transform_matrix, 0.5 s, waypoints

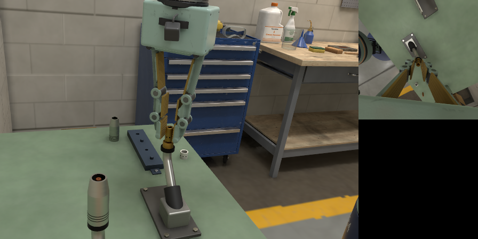R 528 82 181, 0 0 -100, 100 8 0, 23. Camera 295 646 461, 33 -86 -39, -91 -39 11
matrix: -0.083 0.997 0.002 0.528 0.997 0.083 -0.004 0.082 -0.004 0.001 -1.000 0.181; gripper: 0.023

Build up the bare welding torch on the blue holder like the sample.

matrix: -0.780 0.626 0.002 0.528 0.626 0.780 0.001 0.082 -0.001 0.002 -1.000 0.181
